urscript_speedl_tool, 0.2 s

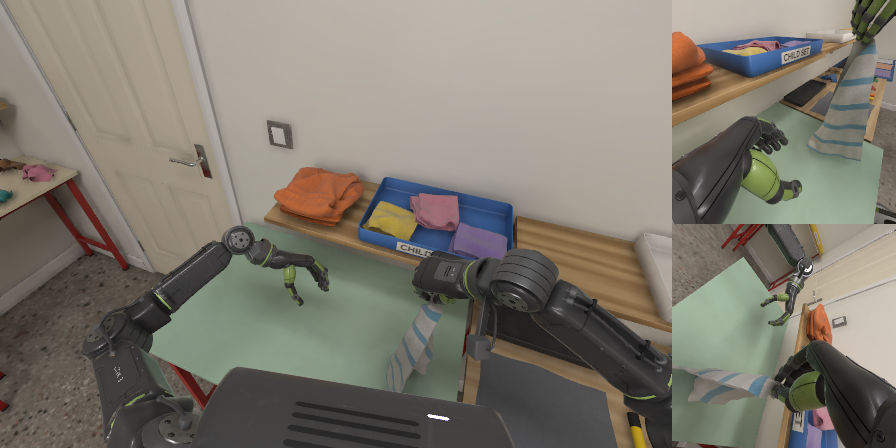R 187 521 376, 20 92 34, -85 0 53, 0, tips 18 38 124, 21 55 126, 4 49 126, -12 47 121, -27 49 109. L -58 668 489, 37 80 -46, -83 7 -55, 55, tips 15 -12 125, 21 -82 125, 4 -81 125, -12 -82 121, -27 -84 109. Base. Camera 923, 0 67 75, 100 0 0

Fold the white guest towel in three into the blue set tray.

speedl(in_tool([-0.073, 0.001, -0.093, -0.18, -0.21, -0.43]), a=5) # right
rq_move(255) # right
set_thumb([0.000, 0.000, 0.000]) # right
set_index([0.000, 0.000, 0.000]) # right
set_middle([0.000, 0.000, 0.000]) # right
set_ring([0.000, 0.000, 0.000]) # right
set_little([0.000, 0.000, 0.000]) # right
speedl(in_tool([0.024, -0.021, -0.012, 0.13, 0.29, -0.22]), a=5) # left
rq_move(109) # left
set_thumb([0.000, 0.000, 0.000]) # left
set_index([0.000, 0.000, 0.000]) # left
set_middle([0.000, 0.000, 0.000]) # left
set_ring([0.000, 0.000, 0.000]) # left
set_little([0.000, 0.000, 0.000]) # left
set_base([0.000, 0.000, 0.00])
